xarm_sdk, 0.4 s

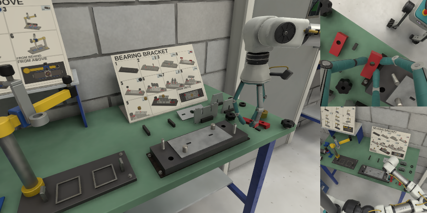R 473 -262 879, -6 -2 -100, -2 100 -2, 24, tips 0 -20 200, 15 11 200, -11 13 202. Base. Camera 142 244 1225, 80 -39 -46, -47 -88 -6
arm.set_servo_cartesian([473.3, -262.3, 878.9, -179.1, -3.2, -178.7])
arm.set_gripper_position(118)
arm.move_thumb(0.0, -19.9, 199.7)
arm.move_index(15.4, 10.8, 200.0)
arm.move_middle(-10.8, 13.0, 202.0)
base.move(0.0, 0.0, 0.0)

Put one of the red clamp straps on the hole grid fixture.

arm.set_servo_cartesian([496.1, -160.7, 917.4, -177.5, -1.0, -211.8])
arm.set_gripper_position(46)
arm.move_thumb(0.0, -6.3, 195.9)
arm.move_index(8.7, -1.3, 196.2)
arm.move_middle(-8.0, 6.6, 200.6)
base.move(-0.2, 0.0, 0.0)
